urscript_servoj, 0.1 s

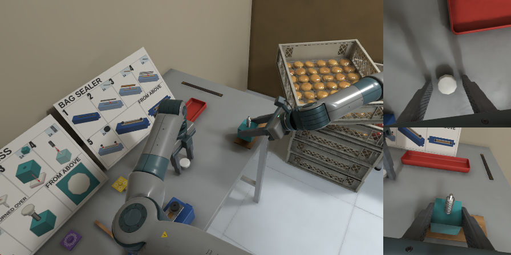R joints 73 32 -88 118 -156 68 -108, 682 -21 61, 73 33 -61, 41 -91 0, 57. L joints 79 34 -80 79 81 -92 69, 708 244 20, 0 0 -100, 43 -90 0, 65. Torso joints 672. Camera 180 427 782, 63 -28 -72, -51 -85 -11
servoj([1.2717, 0.5583, -1.5384, 2.0629, -2.7152, 1.1888, -1.8888]) # right
rq_move(142) # right
servoj([1.3862, 0.5955, -1.3966, 1.3716, 1.4093, -1.6054, 1.1995]) # left
rq_move(125) # left
set_torso([0.672])

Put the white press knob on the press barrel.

rq_move(158) # right
servoj([1.3851, 0.5955, -1.3957, 1.3742, 1.4095, -1.6064, 1.2106]) # left
rq_move(131) # left
